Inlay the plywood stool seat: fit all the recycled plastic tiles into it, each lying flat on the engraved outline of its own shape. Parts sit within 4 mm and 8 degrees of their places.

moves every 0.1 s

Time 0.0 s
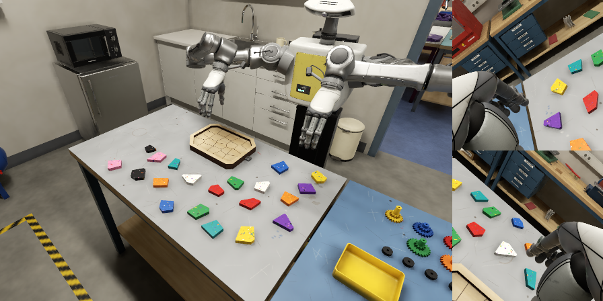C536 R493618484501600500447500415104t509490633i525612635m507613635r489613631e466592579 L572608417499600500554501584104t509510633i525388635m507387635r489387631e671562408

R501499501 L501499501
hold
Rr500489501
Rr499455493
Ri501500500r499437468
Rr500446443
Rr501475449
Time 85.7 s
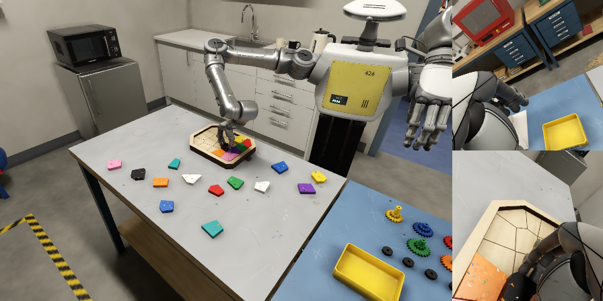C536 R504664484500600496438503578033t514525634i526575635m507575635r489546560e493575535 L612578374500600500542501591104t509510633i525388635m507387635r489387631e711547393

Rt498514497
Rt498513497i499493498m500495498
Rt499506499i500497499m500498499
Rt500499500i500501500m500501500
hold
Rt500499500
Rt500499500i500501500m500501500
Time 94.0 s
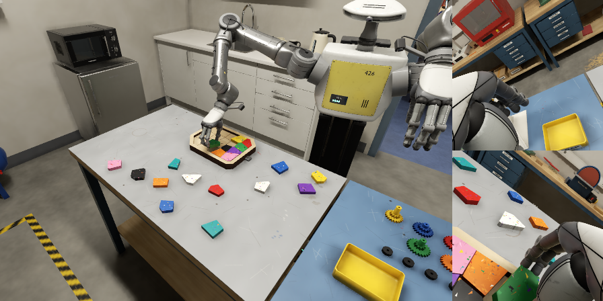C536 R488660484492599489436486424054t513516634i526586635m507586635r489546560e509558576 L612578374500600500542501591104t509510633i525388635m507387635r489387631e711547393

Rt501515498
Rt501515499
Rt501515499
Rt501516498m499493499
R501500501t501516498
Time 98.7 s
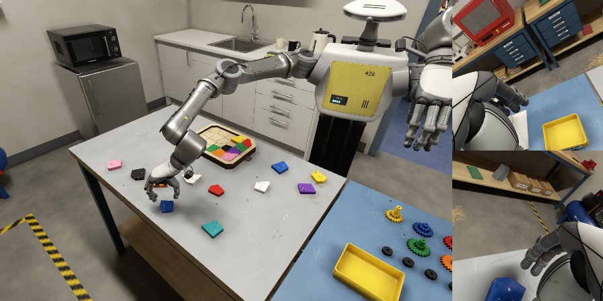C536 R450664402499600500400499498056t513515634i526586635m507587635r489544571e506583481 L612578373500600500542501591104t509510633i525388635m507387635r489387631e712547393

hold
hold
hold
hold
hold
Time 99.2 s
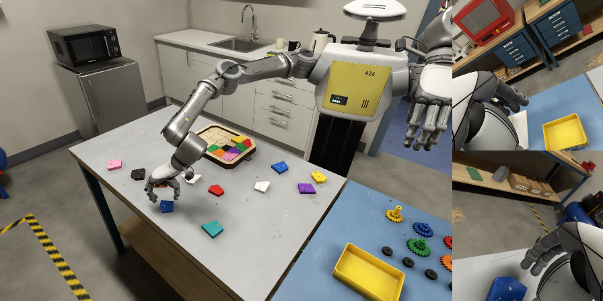C536 R450664402498600500400498498056t513515634i526586635m507587635r489544571e506584481 L612578374500600500542501591104t509510633i525388635m507387635r489387631e712547393

R501498502
hold
R501498502
hold
hold
R502508500
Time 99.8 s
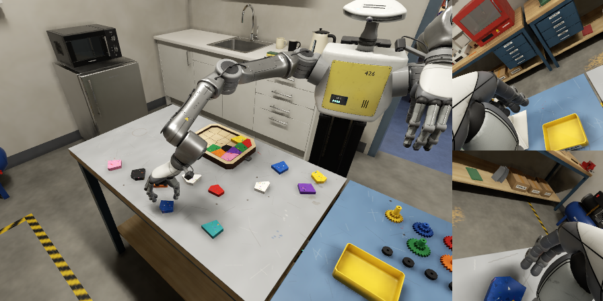C536 R450664403498600500400498498056t513515634i526586635m507587635r489544571e505583481 L612578374500600500542501591104t509510633i525388635m507387635r489387631e711547393

R502517498
R502518498
R502511499
R501504501
hold
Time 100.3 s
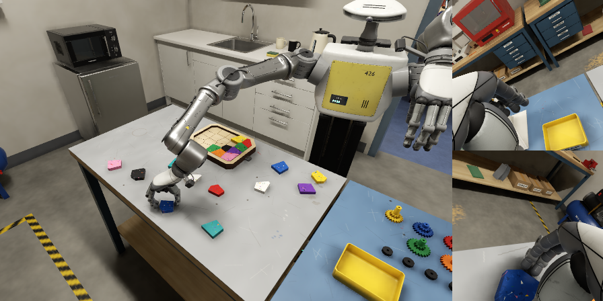C536 R450671402498600500400498498056t513515634i526586635m507587635r489544571e507588478 L612578374500600500542501591104t509510633i525388635m507387635r489387631e711547393

hold
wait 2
R502499501
Rt501503500i500497500m500496500
Rt501504500i500495500m500495500
Rt501505500i500495500m500495500
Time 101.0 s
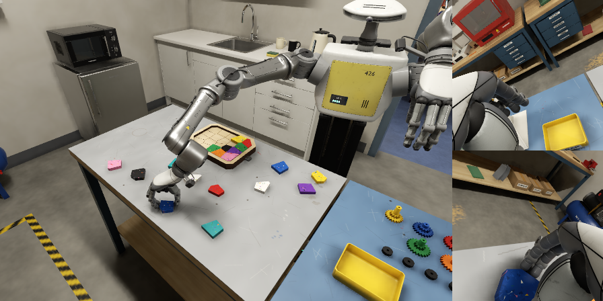C536 R450671402498600500400498498049t513518634i526583635m507583635r489544571e507588479 L612578374500600500542501591104t509510633i525388635m507387635r489387631e711547393

Rt501504500i500495500m500495500
Rt501504500i500495500m500495500
Rt500500499i499500500m500499500
Rt500506499i499499500m500498499r500500499
Rt501512498i499496499m500496498r500500497
Rt501516498i500493499m499494498
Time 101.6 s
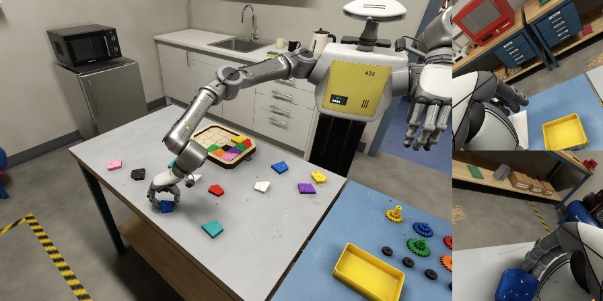C536 R450671402498600500400498498044t514520634i525581635m507580635r489544570e507588479 L612578374500600500542501591104t509510633i525388635m507387635r489387631e711547393

Rt501514498r500500497
Rt501514498i500492499m500493499r500500497
Rt501514498r500500497
R501494501t501514498r500500497
R502486500t501514498m499493498r500501497
R505475504499501500500t501515498i499493499r500501497
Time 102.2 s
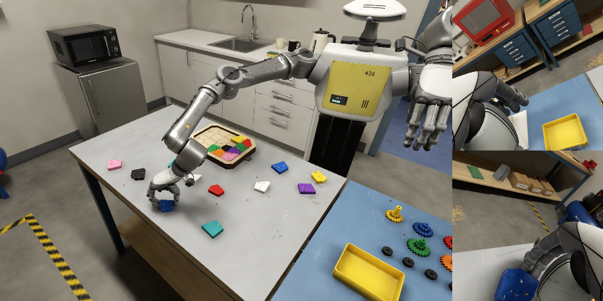C536 R450669402498600500400498498043t514520634i526580635m507580635r489544564e506587479 L612578374500600500542501591104t509510633i525388635m507387635r489387631e711547393

R509464512499502500500t501515497r500501497
R517463525499505499500t501515497
R527473539499508497500t501515497r500501498
R533485550499511497500t500514497
R535493556499512496500t500514497r500502499
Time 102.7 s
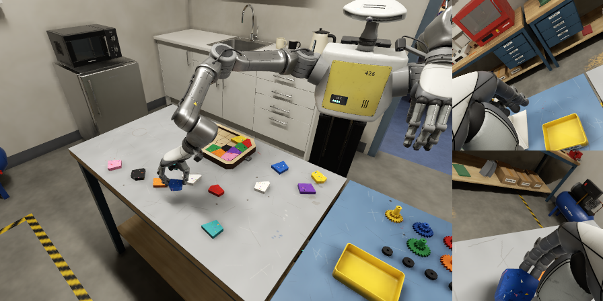C536 R460655416499600496400500509043t514521634i526580636m507580635r489545561e499571496 L613578374500600500542500591104t509510633i525388635m507387635r489387631e712547393

R535497557500512496500t500514497
R535498558500512495500t500514497e493485537
R536499558500512495500t500514498m500493498
R537500558500512495500t500514498
R537501559501512495500t500514498
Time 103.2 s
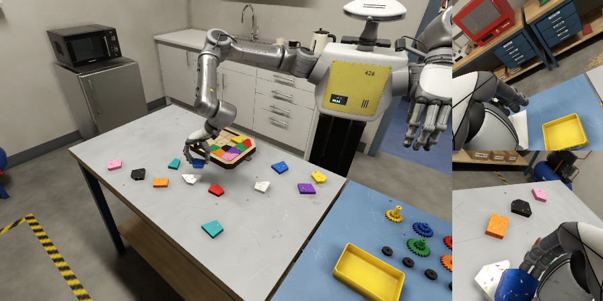C536 R479655446504600493405506530043t514520634i526580636m507580635r489547560e495563519 L612578374500600500542500591104t509510633i525388635m507387635r489387631e711547393

R537499559501512495500t500515498
R537498559500512496500t500515497
R536498559500512496500t500515497
R535499558501512495500t500515497
R534500556501512495500t500514497
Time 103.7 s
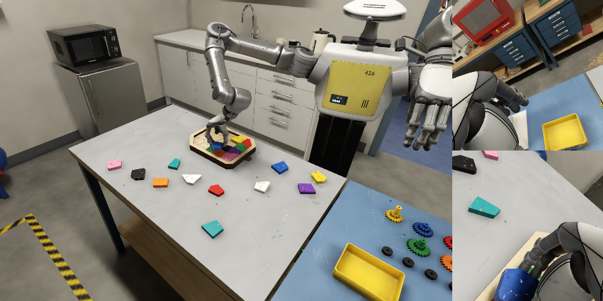C536 R497655476509599490414513549043t514520634i526580636m507580635r489547560e496561541 L612578374500600500542500591104t509510633i525388635m507387635r489387631e711547393

R532502550501511495500t500514497
R529504544501510496500t500514497
R522508532501507497500t500514498
R513510519501504498500t500514498
R506509509t499514498
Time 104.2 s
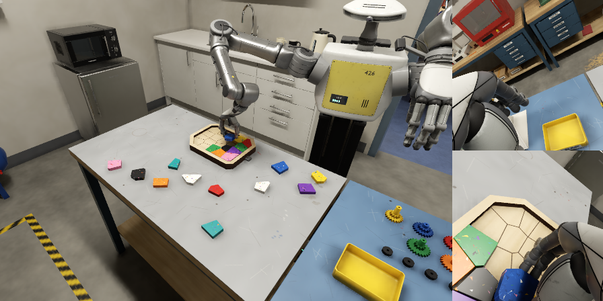C536 R509658495512599488423517561043t514520634i526580636m507579635r489547560e498561554 L613578374500600500542501591104t509510633i525388635m507387635r489387631e711547393

Rt499515498
Rt499515498
Rt499515497
Rt499515497
R502501501499500500500t499515497
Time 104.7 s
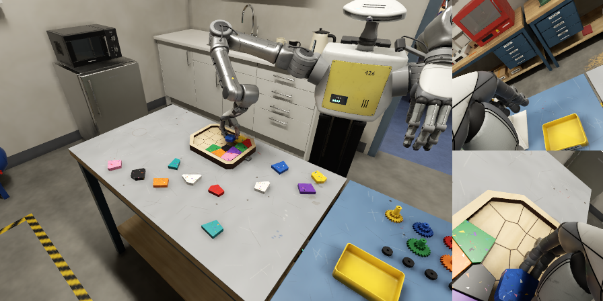C536 R510659496513599489423517562043t514520634i526580636m507580635r489547560e498561554 L612578374500600500542501591104t509510633i525388635m507387635r489387631e711547393

R502504501498500501500t499514497
R501508501t499514497e498500494
R501512502t499514497e497501491
R501511501t499514498
R501506501t499514498
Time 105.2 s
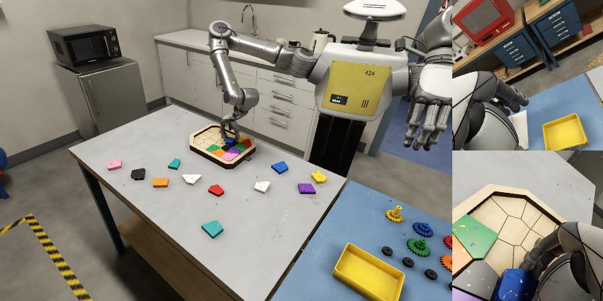C536 R510664497512598487423517561043t514520634i526580636m507580635r489547560e498562552 L612578374500600500542501591104t509510633i525388635m507387635r489387631e711547393

R503502500t499514498
R507500498t499515497
R508499497t499515497
Rt499515497
Rt499514497
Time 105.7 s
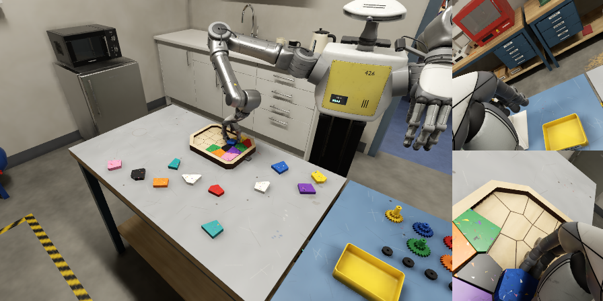C536 R512665496512598487423517561043t514520634i526580636m507580635r489547560e497563549 L612578374500600500542501591104t509510633i525388635m507387635r489387631e711547393

Rt499514497
Rt499514498
R501499500t499507499i500496499m500497499
Rt500500501i500500501m500499500
Rt500499500i500501500m500501500
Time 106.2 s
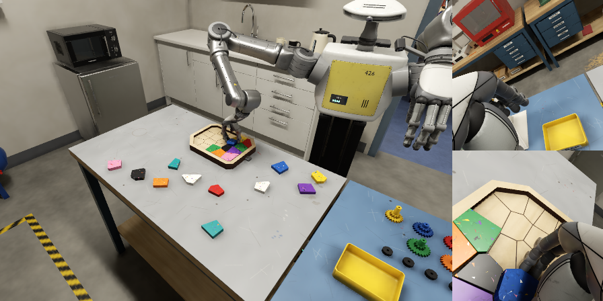C536 R512665495512598487423517561044t513519634i526580636m507580635r489547560e497563549 L612578374500600500542501591104t509510633i525388635m507387635r489387631e711547393

Ri500501500m500501500
Ri500501500m500501500
Rt500499500i500502500m500501500
Rt500498500i500502500m500502500
Ri500502500m500502500
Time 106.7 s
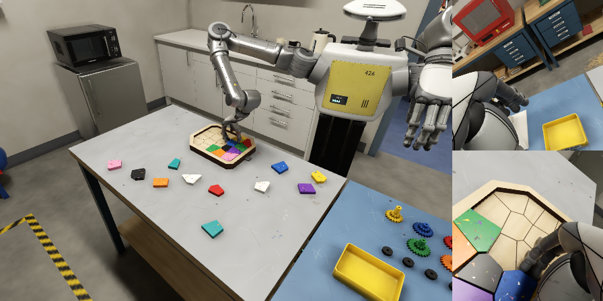C536 R512665495512598487423517561048t513518634i526582636m507582635r489547560e497563549 L612578374500600500542501591104t509510633i525388635m507387635r489387631e711547393

Rt500499500m500502500r500498505
Rt500501500
Rt500501500r500499506
Rr500499506
Rr500499505
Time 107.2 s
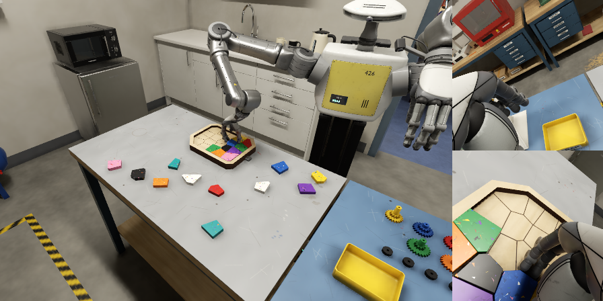C536 R512665495512598487423517561050t513517634i526584636m507584635r489545567e497563549 L612578374500600500542501591104t509510633i525388635m507387635r489387631e711547393

Rr500499504
Rr500499502
R502494501
R501484501
R500477495499496501500
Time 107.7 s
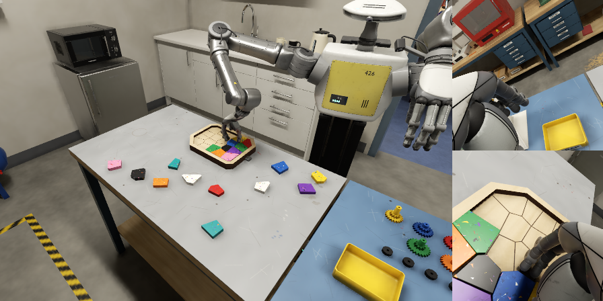C536 R512662495512598487423517561050t513518634i526584636m507584635r489543571e497562551 L612578374500600500542500591104t509510633i525388635m507387635r489387631e711547393

R498476486499490502500
R494482471499481504500
R490493454499472506500
R487499442499465507500t500498500i500502500m500502500e493500463
R487500439499462507500e495499465
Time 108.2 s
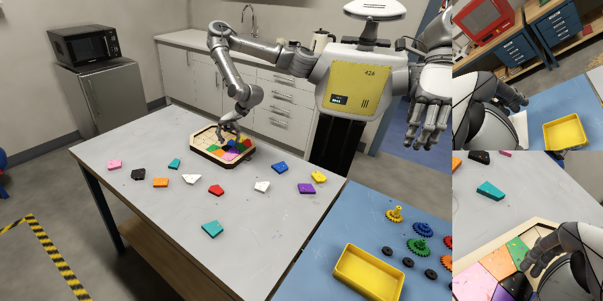C536 R507656477510599490404512526050t513517634i526584636m507584635r489543571e496561543 L612578374500600500542501591104t509510633i525388635m507387635r489387631e711547393

R488499439498461507500e497500470
R488499440498461507500e498502474
R488499441499461506500e499502475
R486498441499462506500
R486498440500462505500
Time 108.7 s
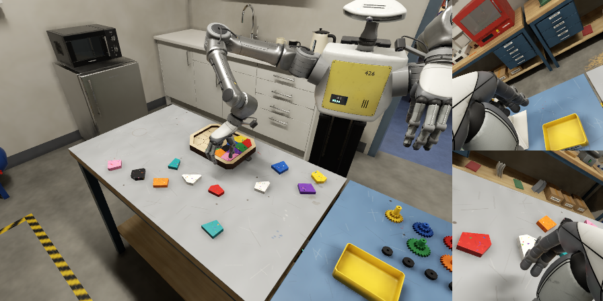C536 R499656446504600496409502458053t513516634i526585636m507586635r489543571e495561529 L612578374500600499542501591104t509510633i525388635m507387635r489387631e711547393

R487499442500462505500
R489503450500466504500
R491512462499474503500
R494518477499484502500e500510478
R498520491
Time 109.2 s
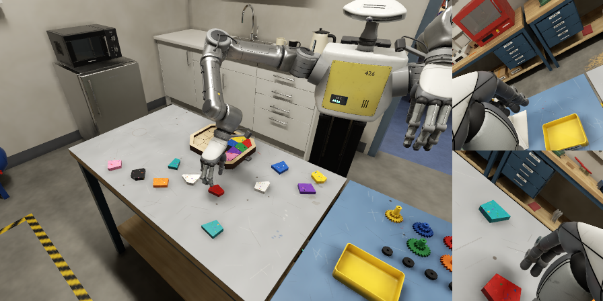C536 R493659423500600499441499419054t513516634i526585636m507586635r489543571e495564517 L612578374500600500542501591104t509510633i525388635m507387635r489387631e711547393

R501515499
hold
R501500501499500500500
hold
hold
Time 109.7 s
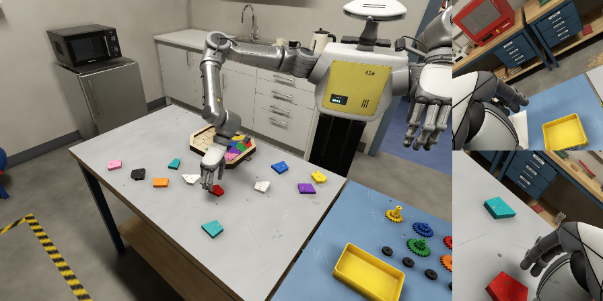C536 R493664422499600498444498417054t513516634i526585636m507586635r489543571e495566516 L612578374500600500542501591104t509510633i525388635m507387635r489387631e711547393

R501509500
R501517499
R501517500
R501510501
R502504501
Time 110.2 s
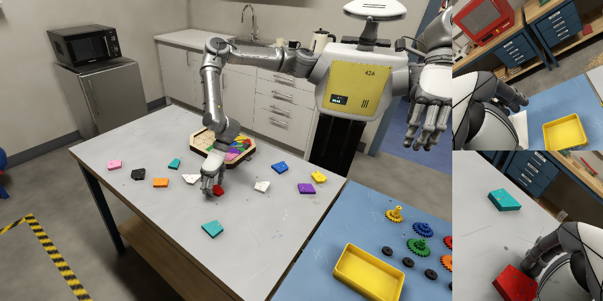C536 R493671421500600498444498417054t513516634i526585636m507586635r489543571e495570513 L612578373500600500542500591104t509510633i525388635m507387635r489387631e711547393

hold
hold
hold
Rt500502500i500497500m500498500
Rt501506500i500494500m500495500
Ri500494500m500495500
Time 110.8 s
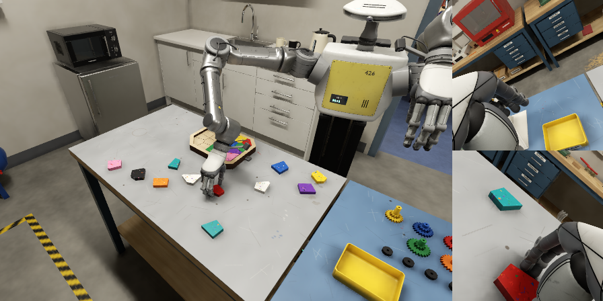C536 R493671421500600498444498417049t513518634i526583636m507584635r489543571e495570513 L612578374500600500542501591104t509510633i525388635m507387635r489387631e711547393

Rt501505500i500493499m500495500
Rt501504500i500493499m500495500
Rt500499500i500498500m500495500
Rt500503500i499499500m500499500
Rt501509499i499497500m500498499r500500498
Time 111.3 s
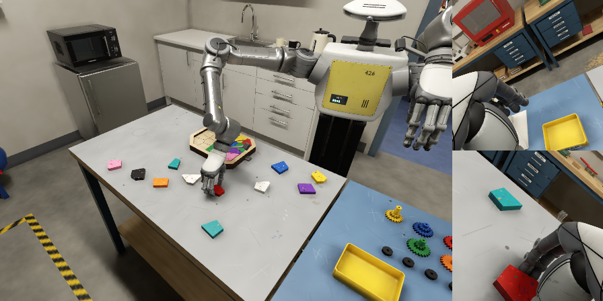C536 R493671421500600498444498417043t513519634i526578636m507578636r489543571e495570513 L612578374500600500542501591104t509510633i525388635m507387635r489387631e711547393

R501497501t501516497i499494498m500496498r500500497
R501490501t501516497i499493498m499494498r500500497
R502481502500501500500t501516497i499491498m499492498r500500497
R503471508499509500500t501515497r500500497
R503466517499518500500t501515497r500500497
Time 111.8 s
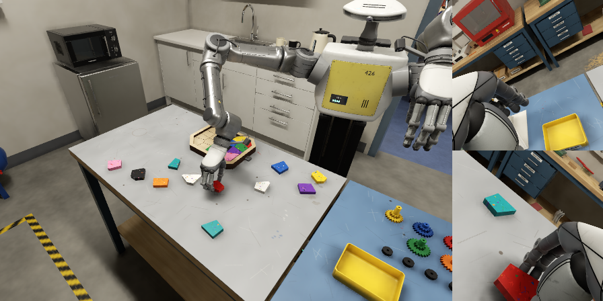C536 R493665423500600498440498420040t514522634i526577635m507579635r489543567e495567516 L612578374500600500542500591104t509510633i525388635m507387635r489387631e711547393

R503473529498530500500t501515497r500500497e502486510
R504484537498540499500t501515497r500501497
R504493540498546498500t501515497r500501497
R504498541498547498500t500515497
R504501542498547498500t500515497r500501498
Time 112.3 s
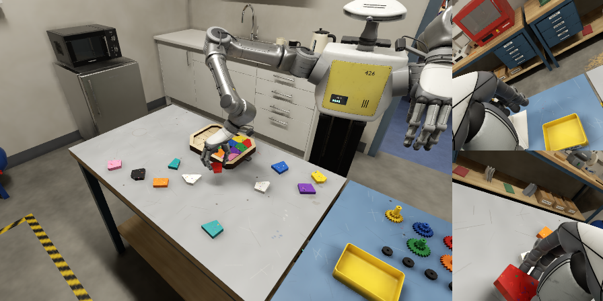C536 R495657441499600493402498478040t514522634i526577635m506578635r489544562e495563521 L613578374500600500542501591104t509510633i525388635m507387635r489387631e711547393

R504501542498547498500t500515497
R504500543498547497500t500515497r500501499e500503496
R504499543498546496500t500515497r500502499
R504498543498547496500t500515497
R503499543498547495500t500515497
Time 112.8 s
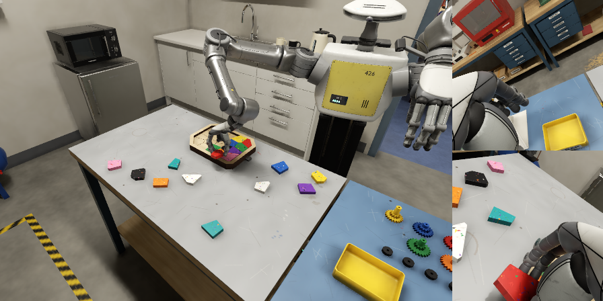C536 R496657463497599488419505558040t514522634i526577635m506578635r489547560e495565524 L612578374500600500542501591104t509510633i525388635m507387635r489387631e711547393

R503500543498547495500t500515497
R504500543498546494500t500515497
R505499542497546494500t500515497
R505499540497545494500t500515497
R504500535497539494500t499515497
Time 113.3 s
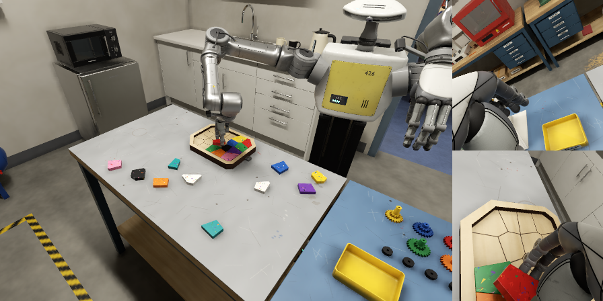C536 R498657484495599485489515598040t514522634i526577635m506578635r489547560e495566540 L612578374500600500542501591104t509510633i525388635m507387635r489387631e711547393

R503502528497532494500t499515497
R503506519498522496500t499515497e503498515
R502508511500512498500t499515497
R501505504500505499500t499515497
R501501502t499515497
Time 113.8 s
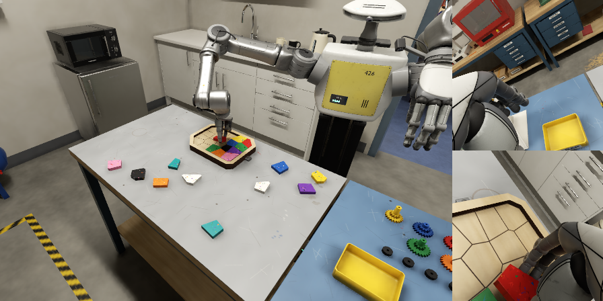C536 R499660492495599484524517596040t514522634i526577635m506578635r489547560e496565548 L612578374500600500542501591104t509510633i525388635m507387635r489387631e711547393

Rt499515497
Rt499515497
R501499501t499515497
R501502501500503499500t499515497
R501506501499505499500t499515497
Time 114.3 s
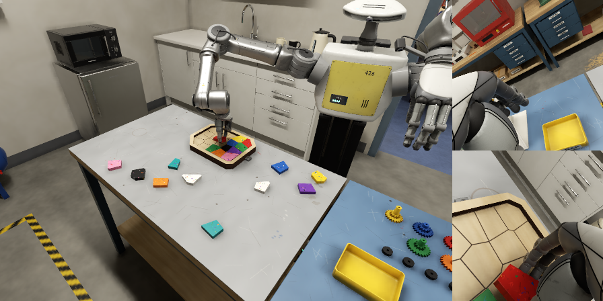C536 R499660493495599483525517595040t514522634i526577635m506578635r489547560e496565548 L612578374500600500542501591104t509510633i525388635m507387635r489387631e711547393

R501510501t498515497
R501512502t498515497
R501509501t498515497
Rt498515497
R502500498t498515497
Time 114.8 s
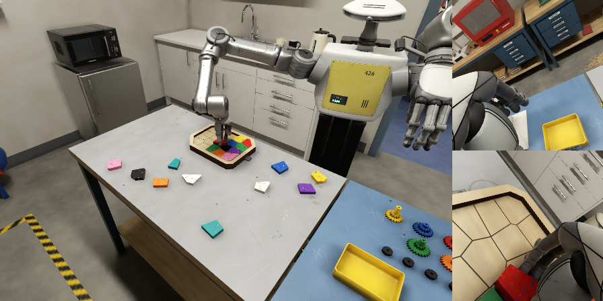C536 R499665493496598483529518594040t514522634i526577635m506578635r489547560e496567547 L612578374500600500542501591104t509510633i525388635m507387635r489387631e711547393

R502499496t498515497
R502499497t498515497
Rt498515497
Rt498515497
Rt498515497i500492499
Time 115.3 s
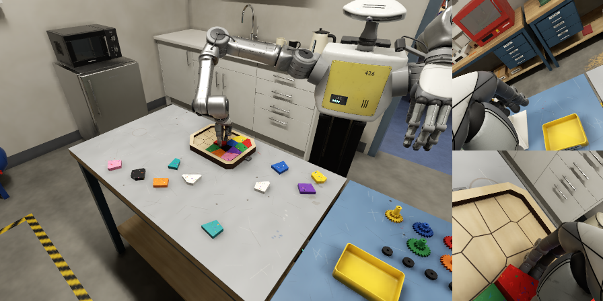C536 R499665492496598483529518594040t514522634i526577635m506578635r489547560e495567546 L612578374500600500542501591104t509510633i525388635m507387635r489387631e711547393

Rt498511498i500494499m500494499
Rt499504500i500498500m500498500
R502499500t500499500i499500500m500501500
Ri499501500
Ri500501500
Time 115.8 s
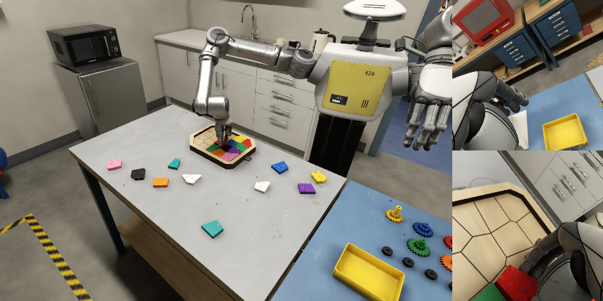C536 R499665492496598483529518594043t513520634i525578636m507580636r489547560e495567546 L612578374500600500542501591104t509510633i525388635m507387635r489387631e711547393

Rt500500499i500501500m500501500
Rt500498500i500503500m500503500
hold
Rr500499502
Rt500501500i500501500r500498505
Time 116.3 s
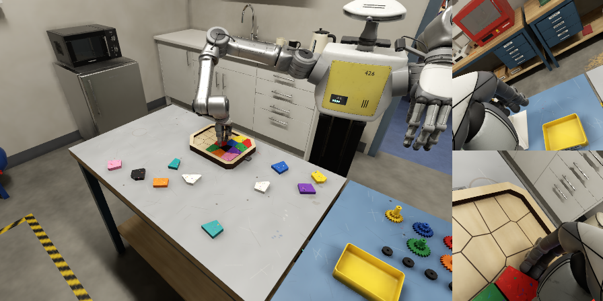C536 R499665492496598483529518594048t513518634i525581636m507583636r489546561e495567546 L612578374500600500542501591104t509510633i525388635m507387635r489387631e711547393

R501497501r500499506
R501487501r500499506
R502477497500499500500r500499505
R502475483501489502500r500498504
R501479466502477504500r500499503
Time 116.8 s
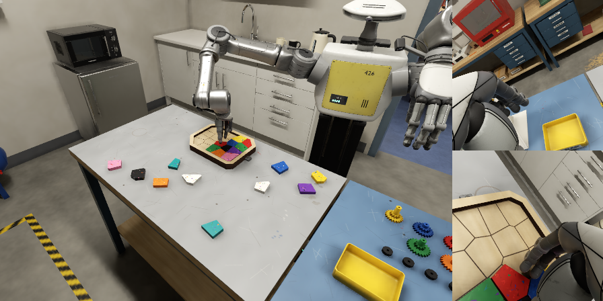C536 R499658489496598483523518596047t513519634i525582636m507583636r489544569e496565546 L612578374500600499542501591104t509510633i525388635m507387635r489387631e711547393

R499488448504467505500e494502444
R498496437505461506500t500499500i500502500m500501500r500500501
R499499431504458507500t499495500i500505500m500504500
R499498432503457507500i500506500m500505500
R499498434503457506500t499496500
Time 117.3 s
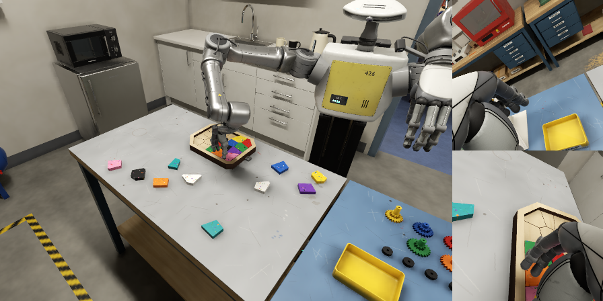C536 R498655458497599487455510589054t513516634i525586636m507586636r489544571e495567515 L612578373500600500542500591104t509510633i525388635m507387635r489387631e711547393

R499498433503457506500e512500447
R499499432503456505500t500499500e514498452
R499499432503456505500
R499499434503457504500
R499499435502457504500
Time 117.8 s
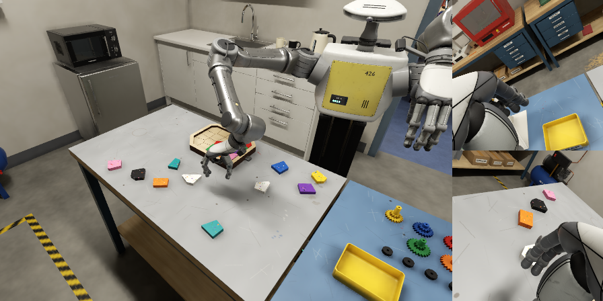C536 R496655423498600493405501531058t513514634i525588636m507588636r489544571e501567493 L613578373500600500542501591104t509510633i525388635m507387635r489387631e711547393

R498500435501456503500
R498501436501456503500
R498500435502456502500
R498500436502458502500
R497507444500464501500
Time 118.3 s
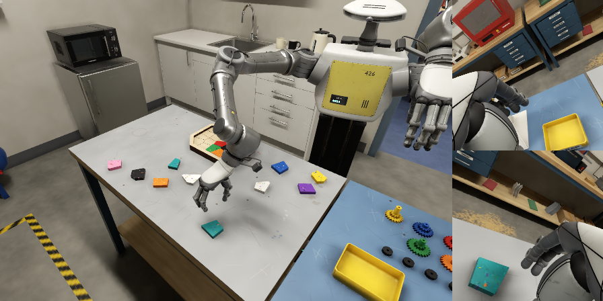C536 R494656385499600499414499450058t513514634i525588636m507588636r489544571e507572481 L613578374500600500542501591104t509510633i525388635m507387635r489387631e711547393

R497517457499472501500
R498521476498483500500
R499519492498493500500
R500511500
hold
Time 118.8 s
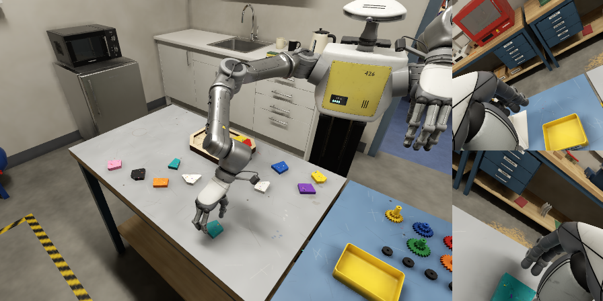C536 R493664376499600499426499433058t513514634i525588636m507588636r489544571e509581475 L612578374500600500542501591104t509510633i525388635m507387635r489387631e712547393

hold
hold
R500509501
R500517501
R500516502
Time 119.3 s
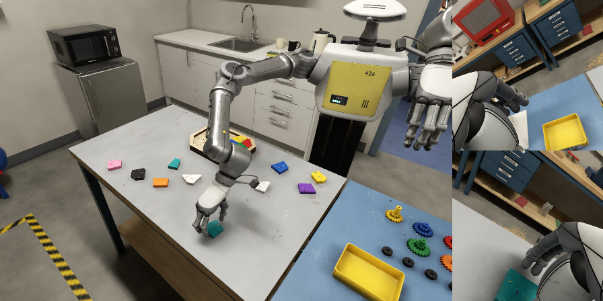C536 R493669376500600498426499433058t513514634i525588636m507588636r489544571e509583475 L613578374500600500542501591104t509510633i525388635m507387635r489387631e711547393

R500509502
R501504502
hold
R501499501
hold
Rt500502500i500498500m500498500
Rt501505500i500495500m500495500
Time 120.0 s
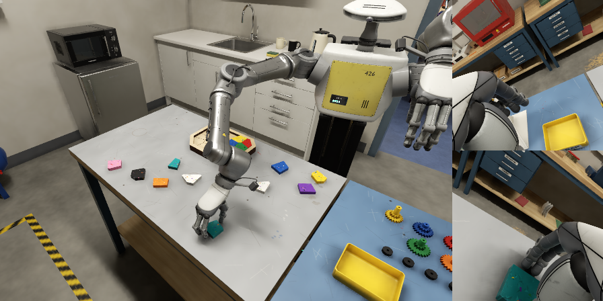C536 R493671376499600498426498433057t513514634i525588636m507588636r489544571e509585474 L613578374500600500542501591104t509510633i525388635m507387635r489387631e711547393

Rm500495500
Rt501505500i500495500m500494500
Rt501504500i500494500m500494500
Rt500499500i500494500m500499500
Rt500503499i500498499m500498499
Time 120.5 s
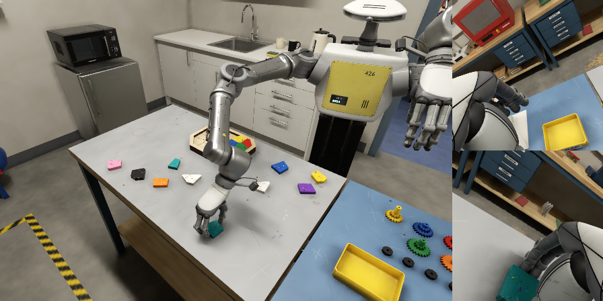C536 R493671376499600498426498433048t513517634i526580636m507581636r489544571e509585474 L613578374500600500542501591104t509510633i525388635m507387635r489387631e711547393

Rt501510499i500498499m500496499r500500498
Rt501516498i499496499m500494498r500500497
Rt501516498i499494499m500493498r500500497
Rt501515498i499492499m500491498r500500497
Rt501515498r500500497
